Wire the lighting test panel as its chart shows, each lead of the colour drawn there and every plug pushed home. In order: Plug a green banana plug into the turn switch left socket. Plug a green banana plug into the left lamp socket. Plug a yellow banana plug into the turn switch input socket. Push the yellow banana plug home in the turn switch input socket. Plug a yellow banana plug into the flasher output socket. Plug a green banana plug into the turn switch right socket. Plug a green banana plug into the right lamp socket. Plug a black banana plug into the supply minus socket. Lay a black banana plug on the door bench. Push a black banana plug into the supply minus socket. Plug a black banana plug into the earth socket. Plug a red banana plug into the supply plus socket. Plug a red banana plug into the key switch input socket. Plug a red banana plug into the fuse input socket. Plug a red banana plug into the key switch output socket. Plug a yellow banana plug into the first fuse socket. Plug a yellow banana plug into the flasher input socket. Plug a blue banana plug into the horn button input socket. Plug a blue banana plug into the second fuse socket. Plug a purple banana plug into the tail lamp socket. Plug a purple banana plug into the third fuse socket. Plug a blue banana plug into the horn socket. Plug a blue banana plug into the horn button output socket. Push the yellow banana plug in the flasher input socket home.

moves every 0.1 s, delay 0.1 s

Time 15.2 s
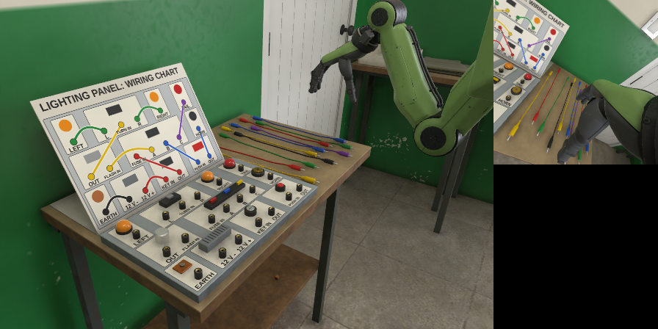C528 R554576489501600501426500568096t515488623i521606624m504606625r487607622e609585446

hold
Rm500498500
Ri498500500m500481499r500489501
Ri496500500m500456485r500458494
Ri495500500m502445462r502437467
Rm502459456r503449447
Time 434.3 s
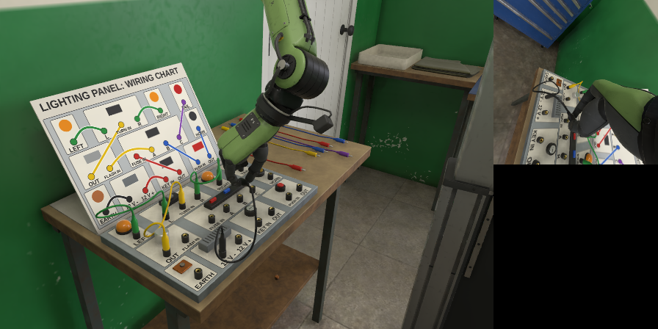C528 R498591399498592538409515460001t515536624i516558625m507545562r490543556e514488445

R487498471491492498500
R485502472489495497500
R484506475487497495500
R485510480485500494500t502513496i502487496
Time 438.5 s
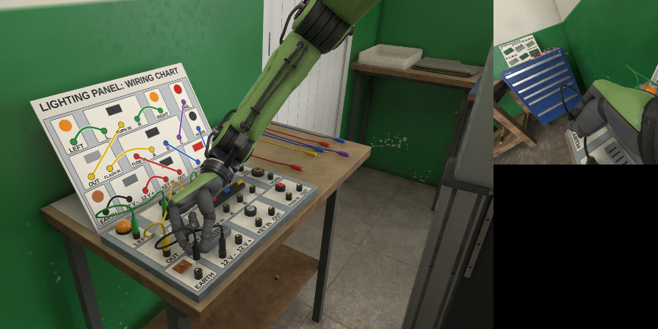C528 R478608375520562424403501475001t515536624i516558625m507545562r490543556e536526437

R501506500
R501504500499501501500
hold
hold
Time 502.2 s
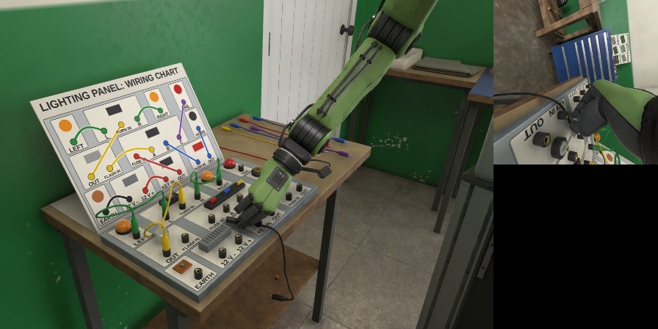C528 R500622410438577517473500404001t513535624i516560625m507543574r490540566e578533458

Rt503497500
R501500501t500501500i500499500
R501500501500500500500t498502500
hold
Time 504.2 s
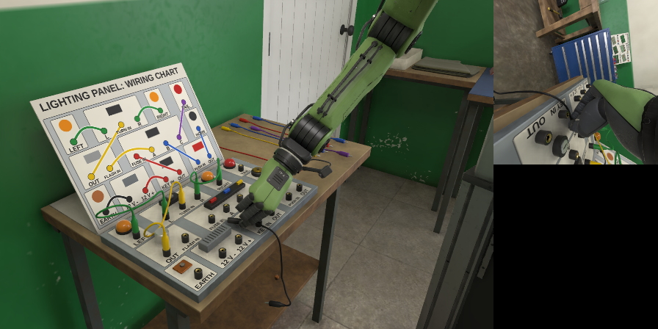C528 R500622410439577517473500404000t515536623i516555625m507544568r490541561e578533459

R497499502501497503500i499509501m499500505r500499504
R496500503501497503500r500500502
R495501503501497504500
R496502503501497503500
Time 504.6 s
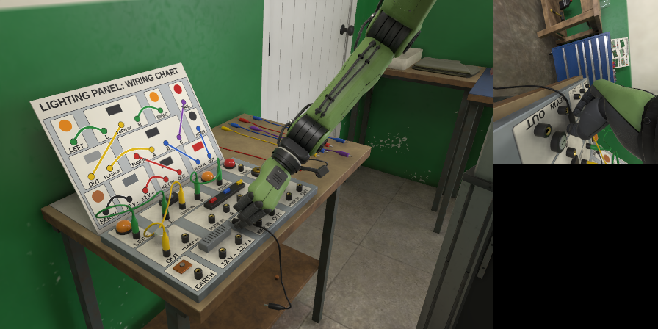C528 R499622411435574515477500403010t515529624i515565626m506544574r490540566e577533459

R496503502501498503500
R497503501
R498501500
R499501500500500501500
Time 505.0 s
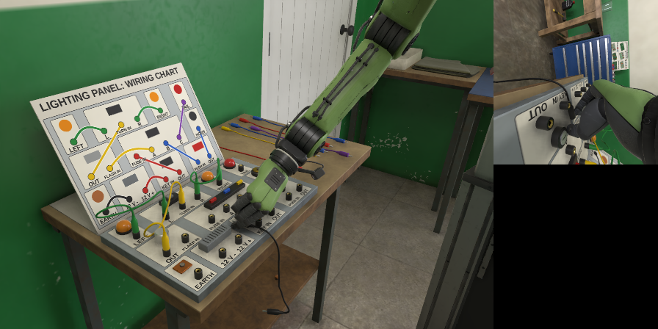C528 R497623412432572514479500402011t515529624i515565626m506544575r490540566e576533458

hold
R500501500500500500500
Ri499501500
hold
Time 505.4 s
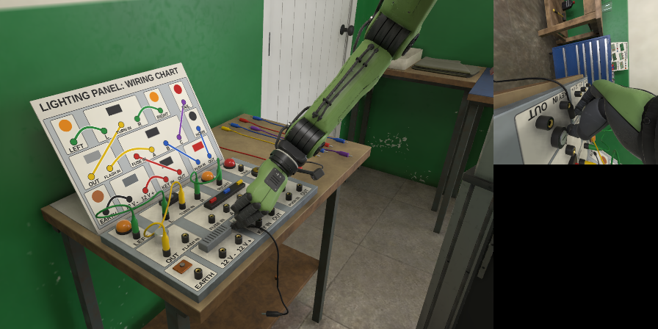C528 R497623412431571514480500402011t515528624i515565626m506544575r490540566e576534458

hold
hold
hold
hold
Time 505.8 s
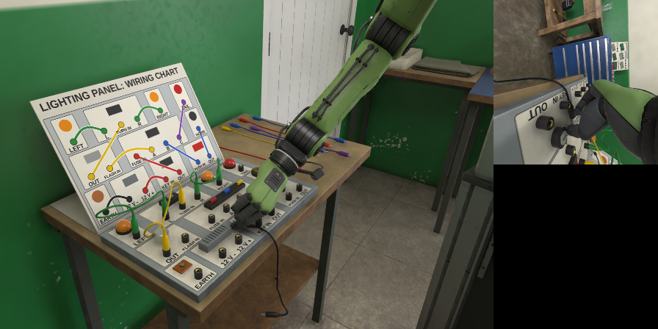C528 R497623412431571514479500402011t515529624i515565625m506544575r490540566e576534458

hold
hold
hold
R501500500500501499500
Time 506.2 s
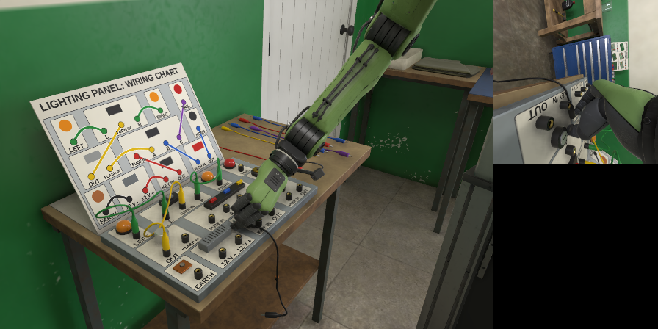C528 R497623412431571514479500402011t515528624i515565625m506544575r490540566e576534458

R502499500499502498500
R503498499499503497500
R504497497499504495500
R504497496498505495500
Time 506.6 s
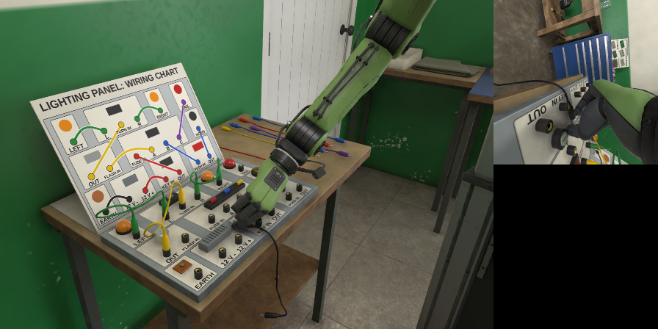C528 R498623412435574516476500403011t515528624i515565625m506544575r490540566e577533458

R504499497498506495500
R504500497498506495500
R504500497499506495500
R504500497499506495500
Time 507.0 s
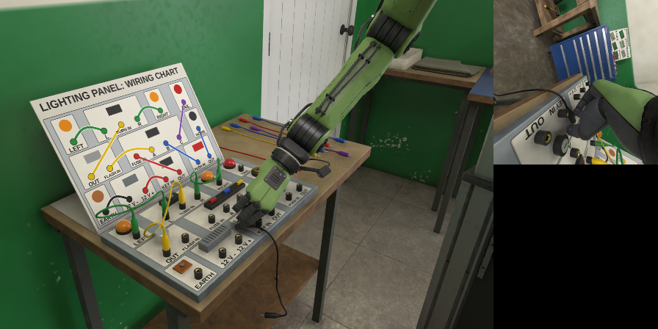C528 R500622410442579519468499405011t515528624i515565625m506544575r490540566e577533458

R504501497499506496500
R503501498499504497500
R502500499499503498500
hold
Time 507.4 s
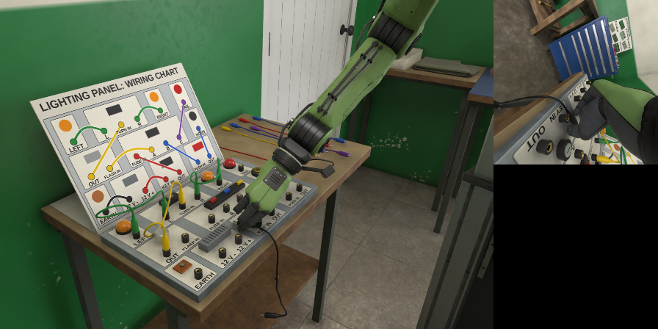C528 R501622410448583522461500408011t514528624i515565625m506544575r490540566e578533458

R501501500
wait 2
R500501500
R500502500t501504500i501495500
Rt501505500
R500502500t501506500i501494500
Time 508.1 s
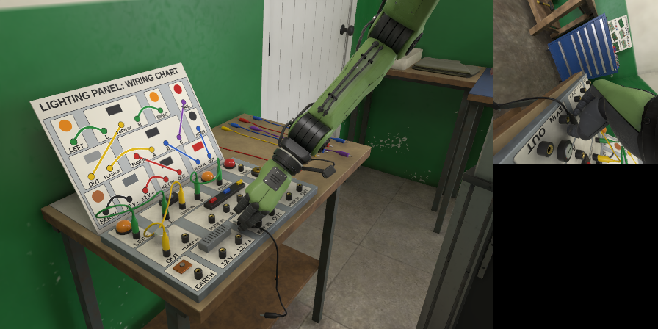C528 R501622409448583522461499408009t514529625i515564626m506544574r490540566e578534458

Rt501505500i501493500
Rt501505500i501493500
Rt500505500i501492500
Rt500505499i501492498
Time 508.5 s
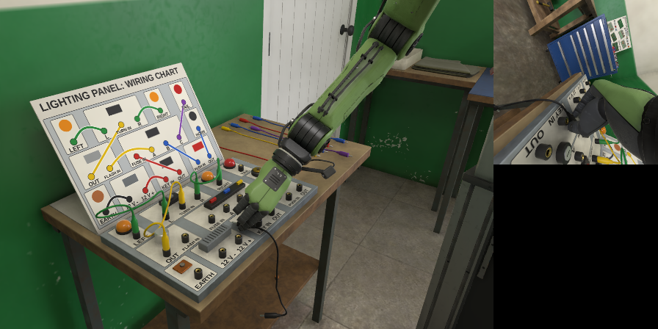C528 R501622409448583521461499408002t515534625i515560627m506544574r490540566e578534458

Rt501515495i503482493m501500497r500500498
Rt503525489i505472486r500500497
Rt504527487i506469484m500500497
Rt504528488i506469485m500500497r500500497
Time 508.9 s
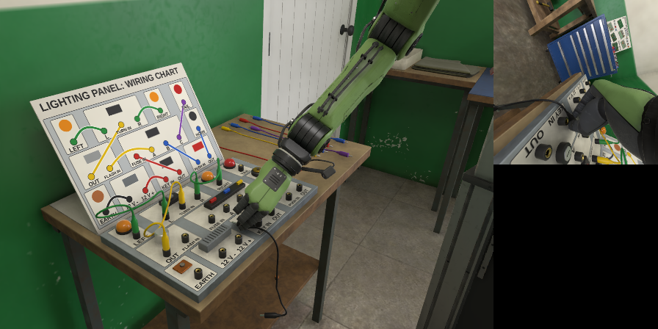C528 R501622408448583521461499408000t514537624i516558626m507544572r490540564e578534457

Rm500500497r500500497
Rm500500497
Rt505527488m500500497r500501497
hold
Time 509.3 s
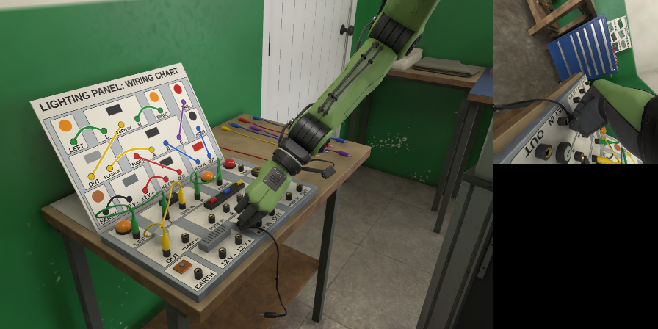C528 R501622409448583521461499408000t514537624i516558626m506544568r490540560e578534457

Rm500500497r500501497
hold
Rm500500497r500501498
R501501503
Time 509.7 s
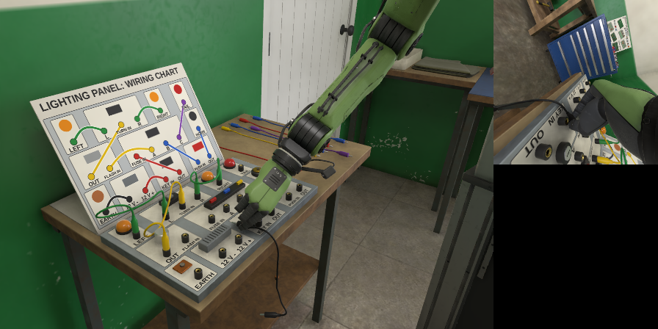C528 R501622409448583521461499408000t514537624i516558626m506544565r490542557e578534458

R501499503501499500500
R501496502501498501500m500501498r500501499
R501492500500497501500t504524490i505472487
R502489499500496502500t503516494i503480492
